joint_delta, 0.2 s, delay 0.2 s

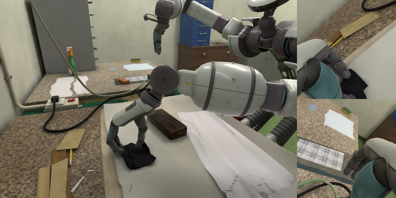R joints 166 46 -121 111 -78 115 -23, 646 -306 233, -1 1 -100, -23 -97 -1, 52, tips 22 21 153, 30 94 154, 6 94 154. L joints 110 44 -69 77 61 -63 23, 962 300 22, -1 3 -100, -99 15 1, 37, tips 21 -30 153, 30 -88 155, 6 -87 155. Torso joints 287. Camera 1053 833 402, -27 -89 -37, -96 29 -2

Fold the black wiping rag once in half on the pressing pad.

R501501500501500500500501t500500500i500501501m500501500 L513501509502510481489502t500500500i500498501m500500500
